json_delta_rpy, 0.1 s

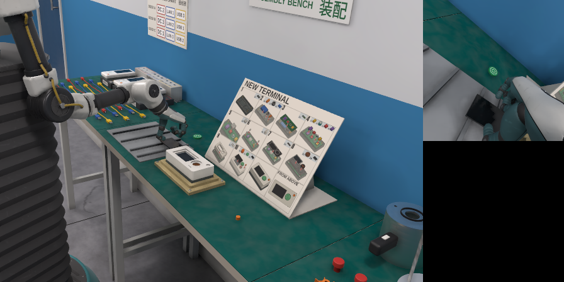R 457 -323 28, 0 0 -100, 94 -34 0, 34, tips 16 14 111, 15 81 112, 6 44 74, -10 40 66, -21 39 60. Base. Camera -566 -1193 625, 75 51 -41, 58 -81 5

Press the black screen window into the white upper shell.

{"arm": {"position": {"x": -1.4, "y": -0.2, "z": -5.0}, "grip": 0.36}}
